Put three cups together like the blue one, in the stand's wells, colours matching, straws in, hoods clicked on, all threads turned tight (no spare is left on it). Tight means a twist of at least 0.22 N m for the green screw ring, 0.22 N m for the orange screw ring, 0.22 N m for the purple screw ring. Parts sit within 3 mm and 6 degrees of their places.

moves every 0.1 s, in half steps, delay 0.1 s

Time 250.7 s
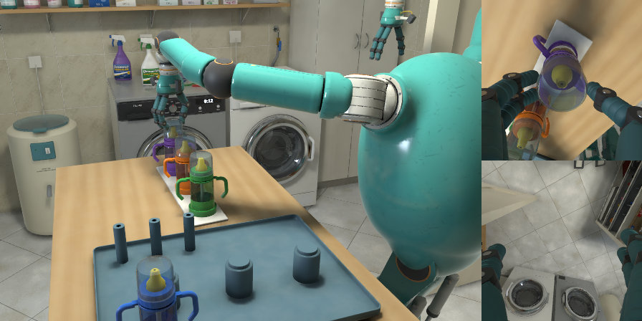C522 R627557643500600501421500439126t500425646i512574647m488574647e697508620 L450599584500600500569500572052t500536646i512467647m488467646e490554521

L500504500500532500500
L500502500500532500500
L500502500500534500500
L498502501500530500500
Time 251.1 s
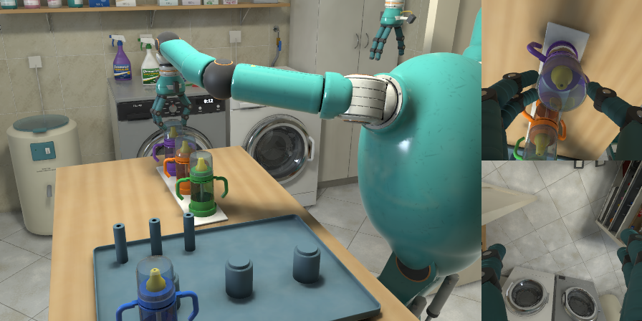C522 R627557643500600501421500439126t500425646i512574647m488574647e697508620 L450600584500600500585500553052t500536646i512467647m488467646e490554521

L498502501500518500500
hold
hold
Lt500488497i500509499m500508499
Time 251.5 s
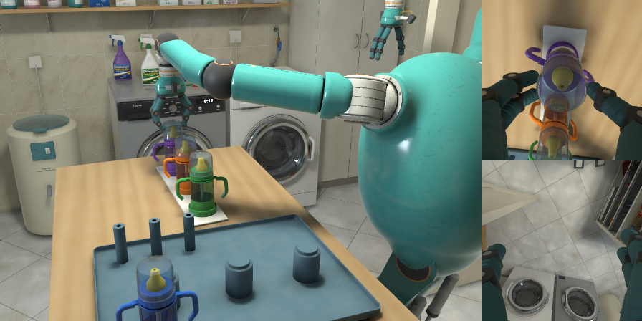C522 R627557643500600501421500439126t500425646i512574647m488574647e697508620 L450600584500600500591500542052t500536646i512467647m488467646e490554521

L500506500t500480495i500514497m500514498
L500512500t500477493i500517496m500517496
L500514500t500477494i500519496m500518496
L500516500
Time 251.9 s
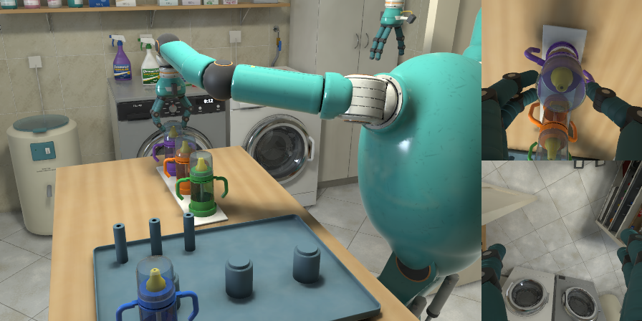C522 R627557643500600501421500439126t500425646i512574647m488574647e698508620 L450601584500600500590500543051t500535645i512467647m488467646e490555521

L500520500
L500524500
L498528499
L498526499
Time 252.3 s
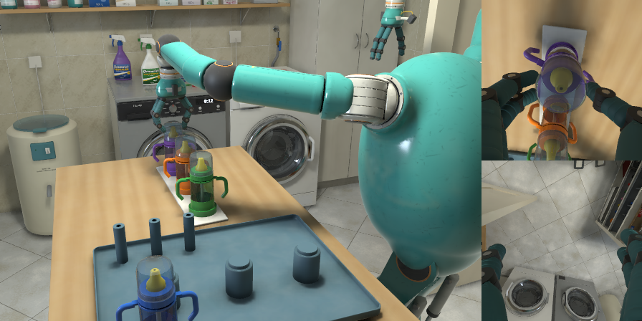C522 R627557642500600501421500439126t500425646i512574647m488574647e697508620 L450602584499600501590501543051t500535645i512467646m488467646e490555521

L498528501
L498530501
hold
hold
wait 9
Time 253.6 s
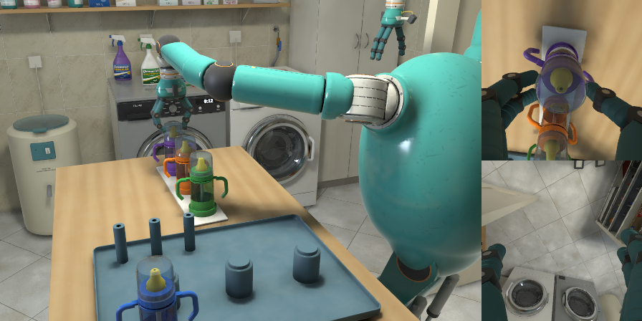C522 R627557642499600501421500439126t500425646i512574647m488574647e697508620 L450602584499600501590501543051t500535645i512467646m488467646e490555521

L500516500t500489498i500510499m500509499
L500504500t500499500i500501500m500501500
L500500500t500501500i500499500m500499500
L500500500t500502500i500498500m500498500
L502496499t500503500i500497500m500497500
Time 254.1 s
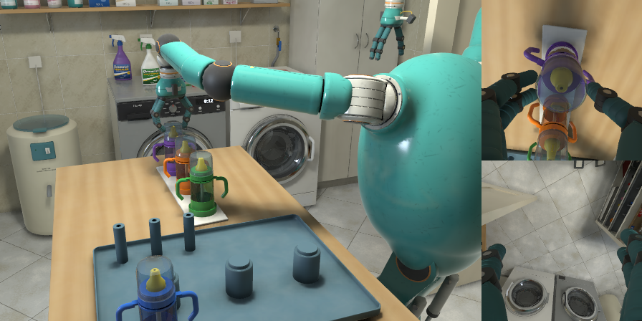C522 R626557643500600501421500439126t500425646i512574647m488574647e698508620 L450601584500600500590500543055t500537645i512465647m488465646e490555521

L500490500t500503500i500496500m500496500
L500478500t500503500
L500470500
L500468500
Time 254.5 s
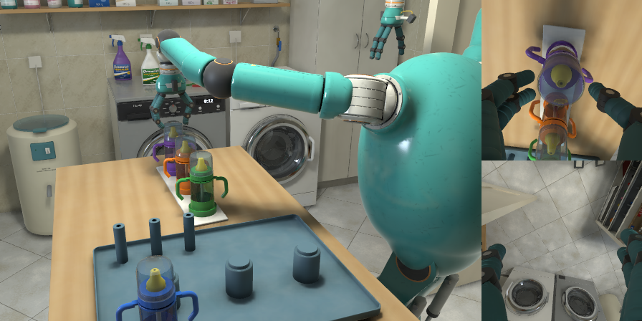C522 R627557643499600501421500439126t500425646i512574647m488574647e698508620 L450598584500600500590500543061t500540645i512462647m488462646e490554521

L500474500i500499500
L500486500
L500498500t500500501
hold
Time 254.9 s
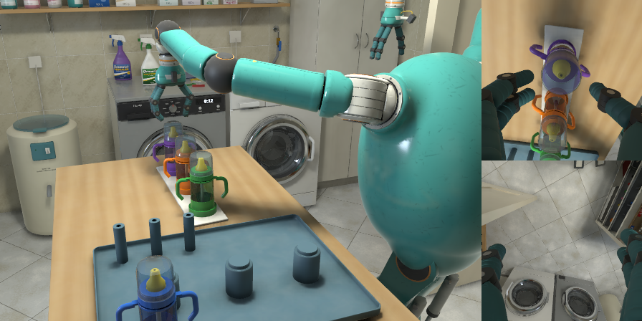C522 R627557643499600501421500439126t500425646i512574647m488574647e698508620 L450593584500600500590500543063t500541645i512461646m488461646e491551522

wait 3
L500504500
hold
L500504500
hold
hold
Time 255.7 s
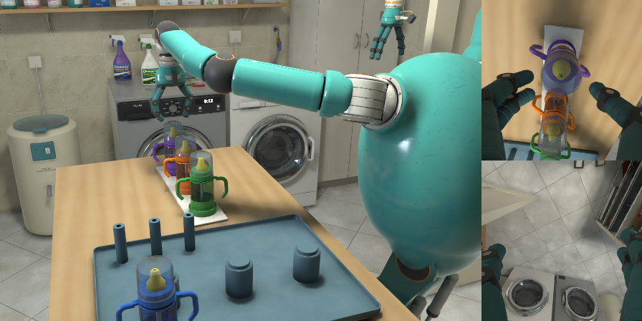C522 R627557643500600501421500439126t500425646i512574647m488574647e698508620 L450593584500600500590500543063t500541646i512461646m488461646e491551522

L514488498t500504500i500496500m500495501
L532472496t500512500i500487500m500487501
L554456500t500515500i500484500m500484500
L568450507i500488500e501472481
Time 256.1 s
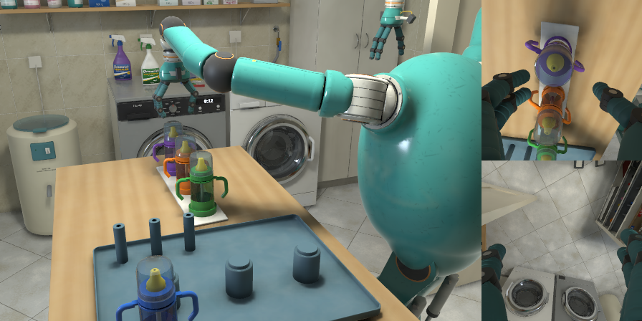C522 R626557643500600501421500439126t500425646i512574647m488574647e698508620 L455589583499600500590500543077t500548646i512453647m488453647e490550520

L573448510e505462486
L571454510e508458490
L556464508e507468494
L539478506
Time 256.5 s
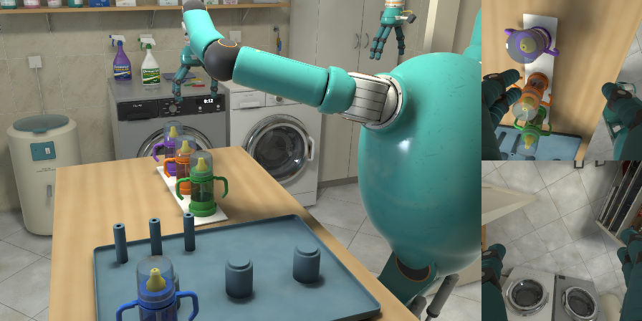C522 R627557643500600501421500439126t500425646i512574647m488574647e698508620 L470578585499600500590501543094t500556646i512445647m488445646e491542516

L519488503
hold
hold
hold
